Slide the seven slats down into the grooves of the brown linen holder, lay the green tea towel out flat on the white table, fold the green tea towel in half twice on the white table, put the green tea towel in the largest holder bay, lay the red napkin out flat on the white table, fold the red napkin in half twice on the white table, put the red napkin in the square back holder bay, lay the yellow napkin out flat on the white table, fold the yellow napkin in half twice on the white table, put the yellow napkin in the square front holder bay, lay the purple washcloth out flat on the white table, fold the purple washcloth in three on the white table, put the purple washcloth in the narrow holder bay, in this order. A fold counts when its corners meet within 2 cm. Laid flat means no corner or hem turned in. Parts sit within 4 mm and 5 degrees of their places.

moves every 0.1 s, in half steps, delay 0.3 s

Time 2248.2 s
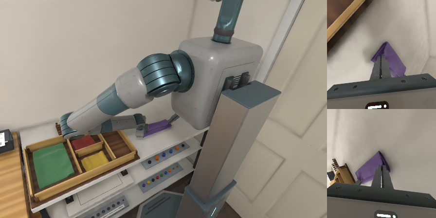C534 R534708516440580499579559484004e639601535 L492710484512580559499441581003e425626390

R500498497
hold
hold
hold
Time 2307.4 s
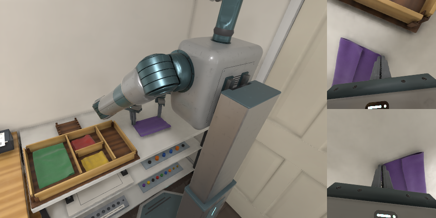C534 R517714540501599490513490401003e591607540 L470715508509600497408510539002e446626429

L501502496500500497500
R502500494498500499500 L501500496
R502496494494498498500e490494503 L501494496498500493500
R503490492491498498500 L502488494496502492500
R503482492488496499500 L502482494496502489500
R503476492486496499500 L503476492494504488500
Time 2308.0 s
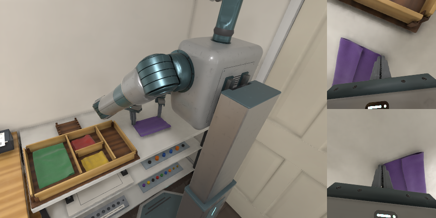C534 R517714539501599489513489401003e591607540 L470714508509599496408510539002e446626429

R500474493486496499500 L505474494495504486500
R500474493486496499500 L505476494495504486500
R499480494490498500500 L504480495496502489500
R501484496493498500500 L501486496
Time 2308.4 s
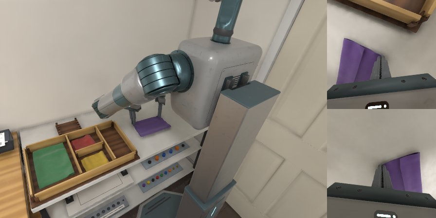C534 R517712539502599483514483402003e591606541 L471712507515599494410516540002e445626429

L501492496498500496500
hold
hold
hold
